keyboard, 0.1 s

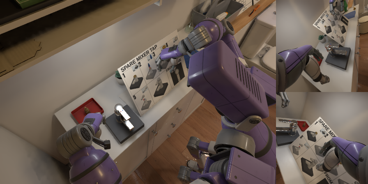R 126 609 561, 0 100 0, -95 0 32, 38, tips 15 20 125, 24 73 125, 6 73 126, -10 41 66. L -159 636 257, 0 100 1, -2 1 -100, 65, tips 15 -7 124, 23 -86 125, 6 -87 125, -10 -40 66. Camera 825, -1 82 57, 100 2 0

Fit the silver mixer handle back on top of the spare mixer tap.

R> x1 L> a4 s9 q2 x1
